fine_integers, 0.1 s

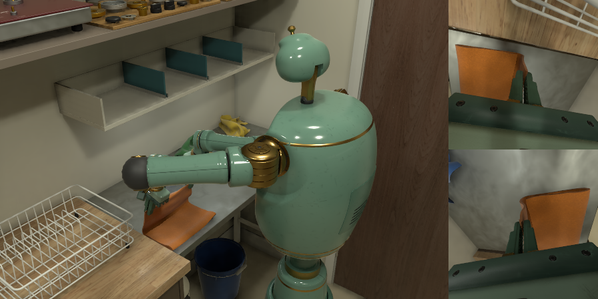R 486 38 976, 30 13 -95, -95 0 -30, 4. L 489 252 976, 30 6 -95, 95 0 30, 4. Base. Camera -517 1103 1919, 54 -69 -48, -79 -61 -1
48640,3772,97585,-20208,19779,-1712,430,48856,25233,97644,20716,20878,3772,440,0,0,0

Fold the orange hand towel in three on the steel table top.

50376,3752,97142,-20458,20128,-1077,0,50749,25234,97195,21104,21218,3196,0,4,-1,0
